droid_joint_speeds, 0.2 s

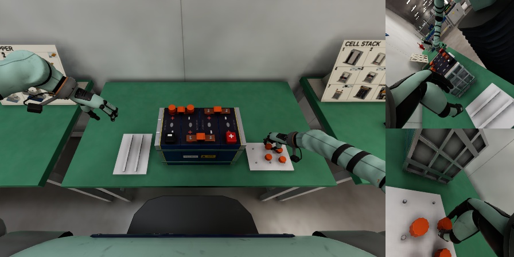R joints 18 63 -46 85 96 -32 -29, 419 -358 40, 0 0 -100, 77 64 0, 12, tips 13 21 104, 14 56 105, 5 36 59. L joints 55 85 -61 104 145 -71 -51, 404 293 282, 0 0 -100, -1 100 0, 38, tips 13 -14 104, 18 -65 105, 3 -65 105. Torso joints 328. Base. Head 0 54. Camera 90 0 704, 54 0 -84, 0 -100 0

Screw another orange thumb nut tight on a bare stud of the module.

[0.07, 0.48, 0.05, 0.60, -0.12, -0.14, 0.63, 1.00, 0.000, 0.000, 0.000, 0.000, 0.000, 0.000, 0.000, 0.000, -0.008, 0.00, 0.00, 0.00, 0.00, 0.00, 0.00, 0.00, 0.53, 0.000, 0.000, 0.000, 0.000, 0.000, 0.000, 0.000, 0.000, 0.000, 0.000, 0.000, 0.000, 0.00, 0.00, 0.00]
